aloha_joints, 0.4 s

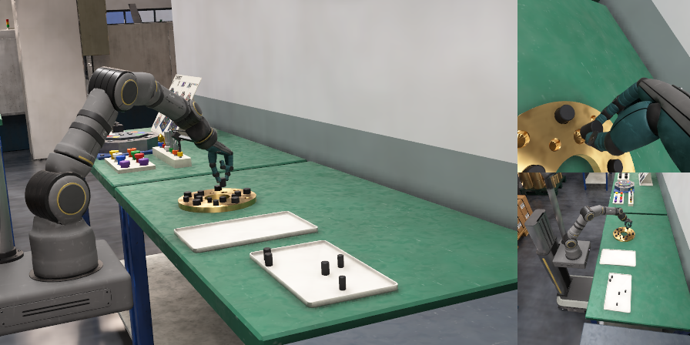R joints -24 33 18 83 -39 36 47, 527 323 57, 0 0 -100, 96 28 0, 6, tips 12 27 105, 13 53 106, 6 37 55. Torso joints 476. Base. Camera -62 -1412 441, 37 91 -20, 92 -38 -5
[-0.423, 0.572, 0.316, 1.442, -0.687, 0.628, 0.812, 0.07, 0.012, 0.027, 0.105, 0.013, 0.053, 0.106, 0.006, 0.037, 0.055, 0.476, 0.000, 0.000, 0.000]

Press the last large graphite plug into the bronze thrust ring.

[-0.426, 0.574, 0.312, 1.449, -0.691, 0.620, 0.819, 0.00, 0.013, 0.034, 0.103, 0.014, 0.045, 0.104, 0.005, 0.037, 0.056, 0.476, 0.000, 0.000, 0.000]
